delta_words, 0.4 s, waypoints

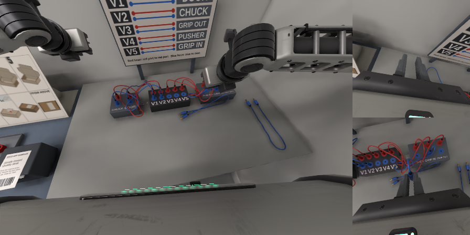R 127 290 321, -4 85 52, 97 -9 21, 12. L -330 227 426, -18 64 74, 97 0 23, 23. Base. Head -3 57. Camera 465, 0 84 54, 100 0 0

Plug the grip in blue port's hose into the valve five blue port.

R left 81 down 28 away 46 tipaway 21 cw 13 tipleft 5 close 11 L right 0 tipaway 0 B500500500 E500499
